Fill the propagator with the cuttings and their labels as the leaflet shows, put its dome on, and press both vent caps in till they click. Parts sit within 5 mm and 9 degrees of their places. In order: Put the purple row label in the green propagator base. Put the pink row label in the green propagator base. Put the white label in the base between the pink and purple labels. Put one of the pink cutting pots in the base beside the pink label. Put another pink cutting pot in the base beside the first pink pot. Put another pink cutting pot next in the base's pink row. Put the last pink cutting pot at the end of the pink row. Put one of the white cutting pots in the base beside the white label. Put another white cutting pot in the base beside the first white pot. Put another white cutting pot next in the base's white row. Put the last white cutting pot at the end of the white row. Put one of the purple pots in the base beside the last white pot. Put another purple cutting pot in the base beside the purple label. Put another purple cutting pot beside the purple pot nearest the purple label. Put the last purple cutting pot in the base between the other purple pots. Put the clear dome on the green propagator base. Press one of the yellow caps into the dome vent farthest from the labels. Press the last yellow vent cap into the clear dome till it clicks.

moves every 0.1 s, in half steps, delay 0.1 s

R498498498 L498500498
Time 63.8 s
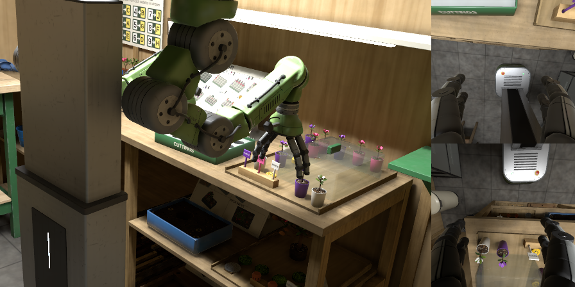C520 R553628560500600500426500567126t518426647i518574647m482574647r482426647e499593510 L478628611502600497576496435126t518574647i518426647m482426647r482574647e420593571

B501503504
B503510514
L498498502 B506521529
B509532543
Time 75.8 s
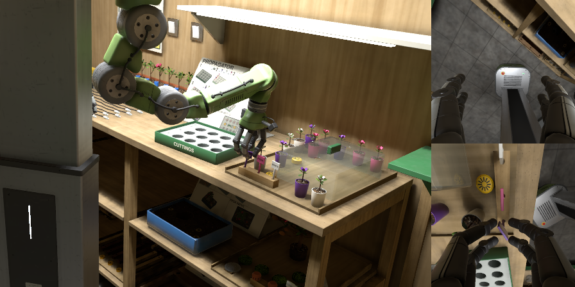C520 R534642619491599509427499432018t518483647i518517647m482517647r482483647e472598583 L383628657503600499599497485126t518574647i518426647m482426647r482574647e355593593

R490496510502500500500
R490496510
R490498508
R492498508
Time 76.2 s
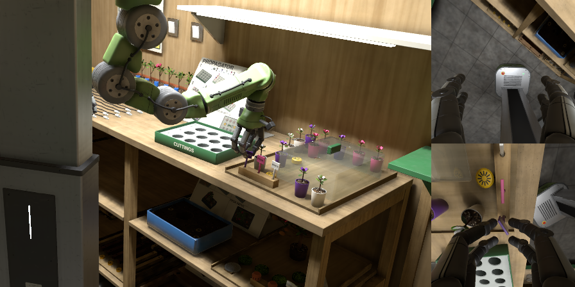C520 R532642621491599509427500432018t518483647i518517647m482517647r482483647e471599583 L383628657503600499599497485126t518574647i518426647m482426647r482574647e355593593

R494498504
hold
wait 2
Rt500506500i500495500m500495500r500505500
hold
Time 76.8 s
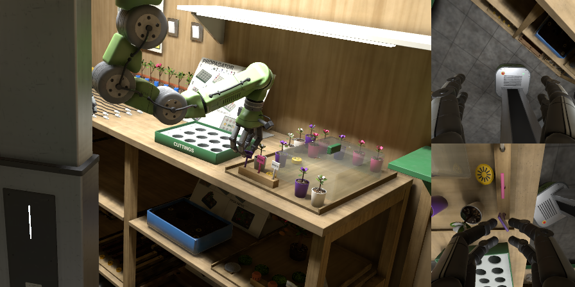C520 R532642622491599509427500432018t518483647i518517647m482517647r482483647e470599584 L383628657503600499599497485126t518574647i518426647m482426647r482574647e355593593

Rt500506500i500495500m500495500r500505500
Rt500506500i500494500m500495500r500506500
Rt500506500i500495500m500495500r500505500
Rt500506500i500494500m500495500r500506500
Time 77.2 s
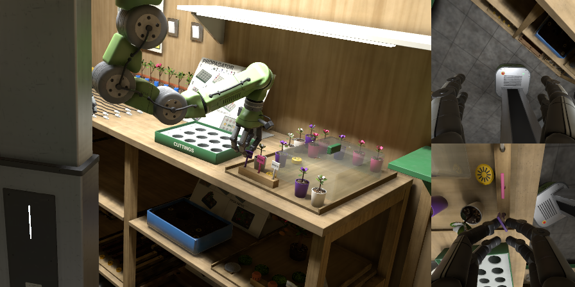C520 R532642622491599509427500432005t518490647i518511647m482511647r482489647e470599584 L383628657503600499599497485126t518574647i518426647m482426647r482574647e355593593

Rt500501499i500499499m500495500r500505500
Rt500505498i500493497m500495498r500505498
Rt500512494i500483492m500487493r500513493
Rt500518491i500476487m500479487r500521487
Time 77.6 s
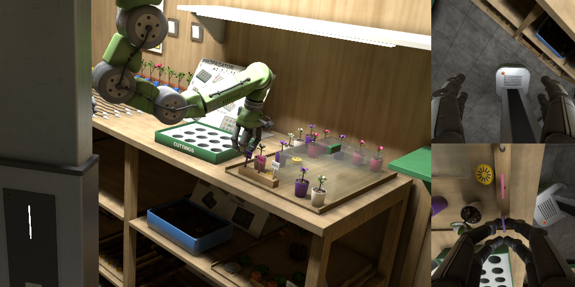C520 R532642622491599509427500432001t518493647i518510647m482507647r482494647e470599584 L383628657503600499599497485126t518574647i518426647m482426647r482574647e355593593

Rt500518490i500474486m500478487r500522487
R500492498r500522487
R500482496i500474486
R502470496
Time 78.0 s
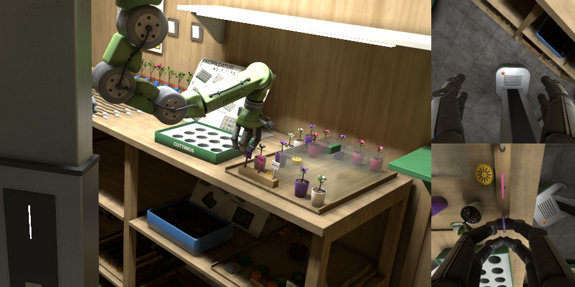C520 R532642622491599509427500432000t518495647i518509647m482505645r482495646e470599584 L383628657503600499599497485126t518574647i518426647m482426647r482574647e355593593

R500460494
R496452504
R486454520
R472466538498500498500
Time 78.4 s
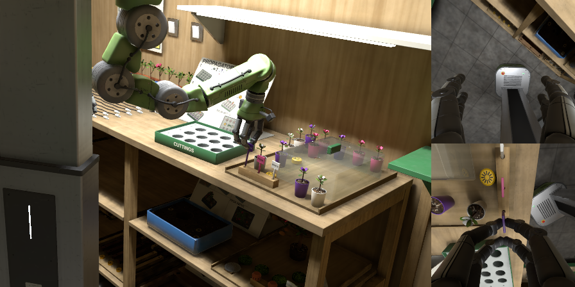C520 R532634622491599510427500432000t518495647i518509647m482505645r482495646e471594584 L383628657503600499599497485126t518574647i518426647m482426647r482574647e355593593

R459484552
R453496560498500498500
R451500562
R451500562498502498500
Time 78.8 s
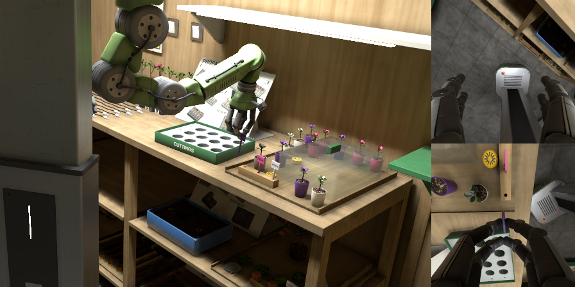C520 R525630632493599508427500432000t518495647i518509647m482505645r482495646e469593586 L383628657503600499599497485126t518574647i518426647m482426647r482574647e355593593

R449500559
R449498559498500498500
R447496557498500498500
R445496557
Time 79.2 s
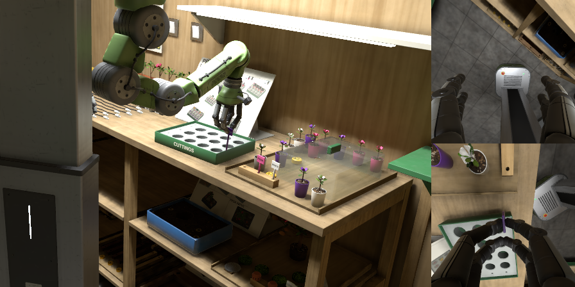C520 R515630645494600506426500432000t518495647i518509647m482505645r482495646e467594590 L383628657503600499599497484126t518574647i518426647m482426647r482574647e355593593

R443498555500502498500e490496518
R443498553498500498500
R445496551498500498500
R445498551
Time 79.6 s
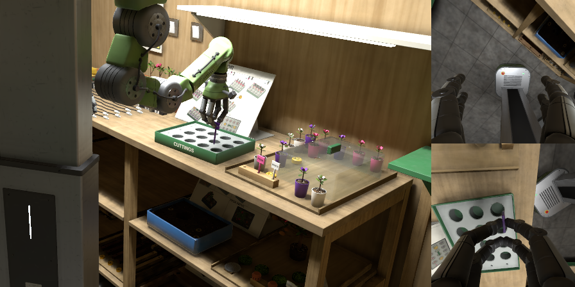C520 R504630657496600504426500433000t518495647i518509647m482505645r482495646e465594594 L383628657503600499599497484126t518574647i518426647m482426647r482574647e355593593

R445496555500502498500e494494528
R445498555498502498500e492490530
R445498553498500498500e492484532 Le500502500
R445498553
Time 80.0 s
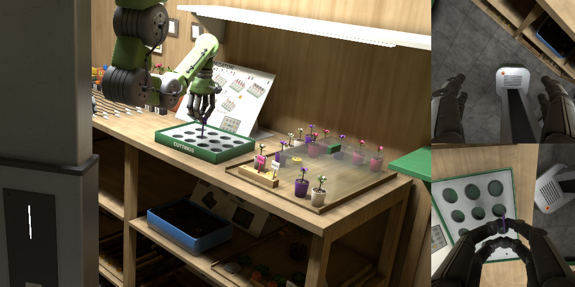C520 R493630668498600502425500433000t518495647i518509647m482505645r482495646e464592600 L383628657503600499599497484126t518574647i518426647m482426647r482574647e355593593

R443498553500500498500
R445500555
R443498555498500498500
R443498555
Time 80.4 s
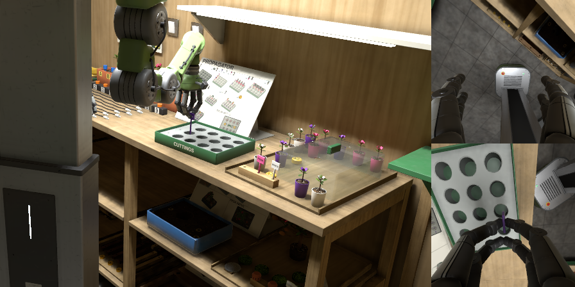C520 R481630680499600501425500433000t518495647i518509647m482505645r482495646e462591608 L383628657503600499599497485126t518574647i518426647m482426647r482574647e355593593

R441498553
R443498551
R445498551
R454504546
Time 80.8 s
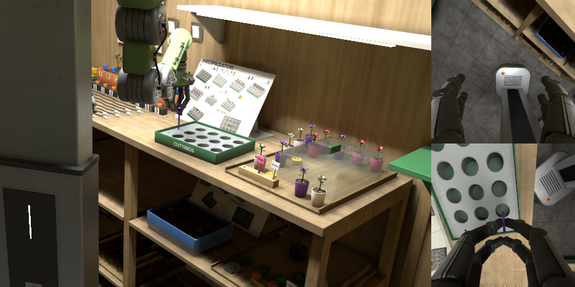C520 R470630691500600499426500433000t518495646i518509647m482505645r482495646e459590618 L383628657503600499599497484126t518574647i518426647m482426647r482574647e355593593

R464516534
R476524520
R490524510502502500500
R496518502
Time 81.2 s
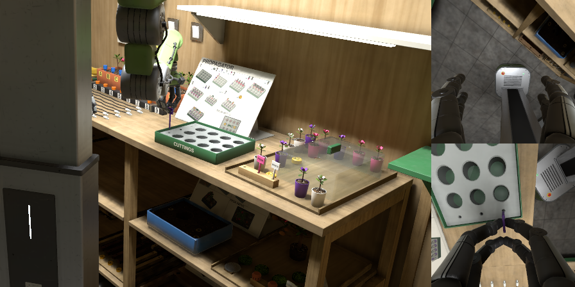C520 R462633699500600499426499433000t518495646i518509647m482505645r482495646e456590624 L383628657503600499599496484126t518574647i518426647m482426647r482574647e355593593

hold
hold
hold
hold
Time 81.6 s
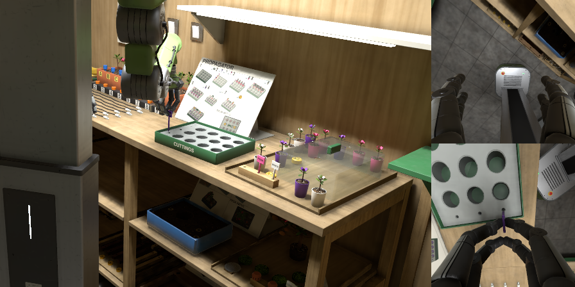C520 R461636700500600500425500434000t518495646i518509647m482505645r482495646e456592624 L383628657503600499599496485126t518574647i518426647m482426647r482574647e355593593

hold
hold
R502498498
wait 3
R500500498500498500500
R500502496500496500500
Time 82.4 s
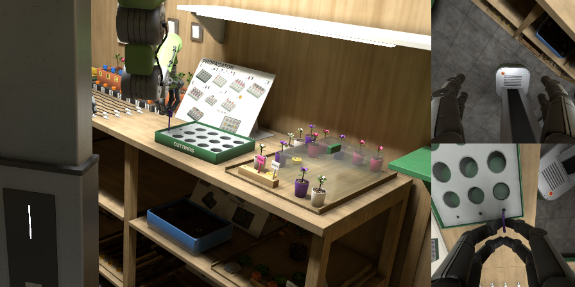C520 R461636700500600500425500434000t518495646i518509647m482505645r482495646e456592624 L383628657503600499599496485126t518574647i518426647m482426647r482574647e355593593

R500504494500494500500
R498506494500492500500
R498508494500490500500
R500510494500490500500
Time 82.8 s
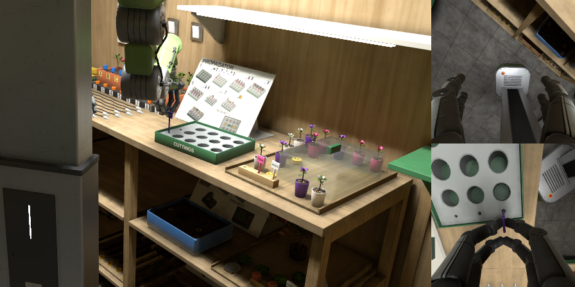C520 R461637699500600500428500430000t518495646i518509647m482505645r482495646e456592624 L383628657503600499599496485126t518574647i518426647m482426647r482574647e355593593

R500510496502492498500t500516492i500473485
R500510498
R498510498500500500500
R500510498
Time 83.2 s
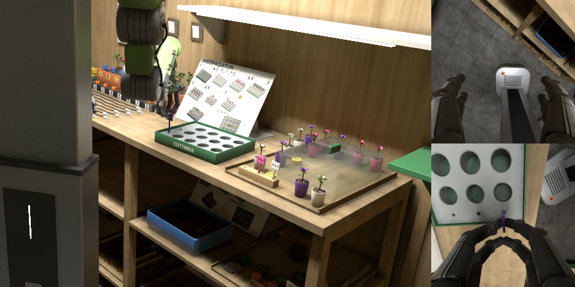C520 R461639699500600500432501427000t518495647i518508647m482505645r482495646e456594623 L383628657503600499599496485126t518574647i518426647m482426647r482574647e355593593

R502510498
R502510496
R500510496
R500510498
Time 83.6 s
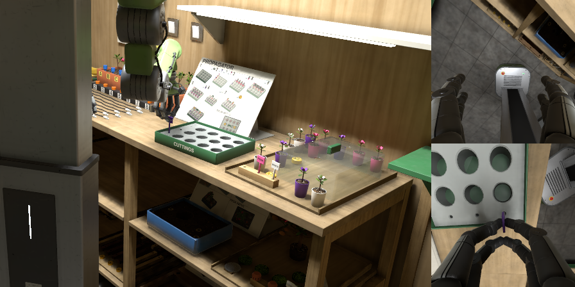C520 R461642699500600500431500427000t518495647i518508647m482505645r482495646e456595622 L383628657503600499599496485126t518574647i518426647m482426647r482574647e355593593

R500510498
R500510498
R500512498
R500510498
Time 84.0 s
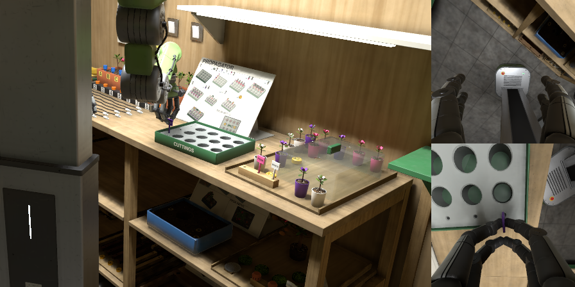C520 R461644698500600500431500427000t518495647i518508647m482505645r482495646e456596622 L383628657503600499599496485126t518574647i518426647m482426647r482574647e355593593

R500498498
hold
hold
R500500498
